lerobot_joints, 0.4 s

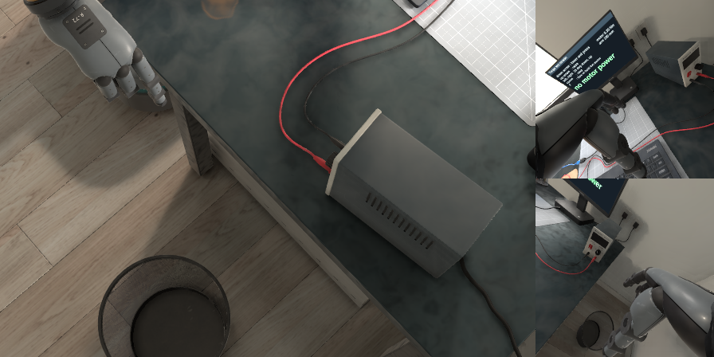R joints 1 97 8 115 -97 62 -150, 497 -315 206, 0 0 -100, 100 0 0, 71, tips 17 -13 122, 29 105 124, 6 44 79, -13 40 70. L joints 64 60 -38 100 -120 87 -135, 596 133 240, 0 0 -100, -100 0 0, 96, tips 17 13 122, 29 -106 124, 6 -107 125, -18 -107 121. Torso joints 550. Camera 924 -469 1125, -21 20 -96, 68 73 1
{"right_j1.pos": 0.7, "right_j2.pos": 97.0, "right_j3.pos": 8.3, "right_j4.pos": 115.3, "right_j5.pos": -97.4, "right_j6.pos": 62.2, "right_j7.pos": -149.9, "right_grip.pos": 74, "right_thumb_x.pos": 16.8, "right_thumb_y.pos": -12.8, "right_thumb_z.pos": 121.9, "right_index_x.pos": 28.9, "right_index_y.pos": 104.8, "right_index_z.pos": 123.6, "right_middle_x.pos": 5.6, "right_middle_y.pos": 44.2, "right_middle_z.pos": 79.3, "right_ring_x.pos": -13.0, "right_ring_y.pos": 40.3, "right_ring_z.pos": 69.8, "left_j1.pos": 63.8, "left_j2.pos": 59.6, "left_j3.pos": -38.0, "left_j4.pos": 100.2, "left_j5.pos": -120.4, "left_j6.pos": 86.9, "left_j7.pos": -134.6, "left_grip.pos": 100, "left_thumb_x.pos": 16.8, "left_thumb_y.pos": 12.6, "left_thumb_z.pos": 122.0, "left_index_x.pos": 29.1, "left_index_y.pos": -105.9, "left_index_z.pos": 123.5, "left_middle_x.pos": 5.6, "left_middle_y.pos": -106.9, "left_middle_z.pos": 124.6, "left_ring_x.pos": -18.0, "left_ring_y.pos": -107.0, "left_ring_z.pos": 121.0, "t1.pos": 550.1}

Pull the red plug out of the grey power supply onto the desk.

{"right_j1.pos": 10.4, "right_j2.pos": 97.2, "right_j3.pos": -2.4, "right_j4.pos": 115.2, "right_j5.pos": -99.8, "right_j6.pos": 61.7, "right_j7.pos": -142.5, "right_grip.pos": 57, "right_thumb_x.pos": 16.8, "right_thumb_y.pos": -2.0, "right_thumb_z.pos": 123.8, "right_index_x.pos": 27.0, "right_index_y.pos": 88.9, "right_index_z.pos": 125.6, "right_middle_x.pos": 5.6, "right_middle_y.pos": 44.2, "right_middle_z.pos": 75.3, "right_ring_x.pos": -12.9, "right_ring_y.pos": 40.2, "right_ring_z.pos": 67.0, "left_j1.pos": 63.8, "left_j2.pos": 59.5, "left_j3.pos": -38.1, "left_j4.pos": 100.0, "left_j5.pos": -120.5, "left_j6.pos": 86.9, "left_j7.pos": -134.7, "left_grip.pos": 100, "left_thumb_x.pos": 16.8, "left_thumb_y.pos": 12.6, "left_thumb_z.pos": 122.0, "left_index_x.pos": 29.1, "left_index_y.pos": -105.9, "left_index_z.pos": 123.5, "left_middle_x.pos": 5.6, "left_middle_y.pos": -106.9, "left_middle_z.pos": 124.6, "left_ring_x.pos": -18.0, "left_ring_y.pos": -107.0, "left_ring_z.pos": 121.0, "t1.pos": 550.1}
